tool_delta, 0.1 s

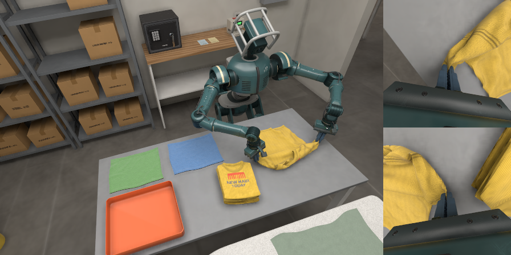R 272 987 775, 19 98 1, -81 16 -57, 3. L 654 986 888, -16 98 -10, -91 -11 40, 3. Base. Camera 1818, -6 68 73, 100 9 0

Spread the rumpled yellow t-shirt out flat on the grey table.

R492497502500499500497 L492506502500499500497 B500500500
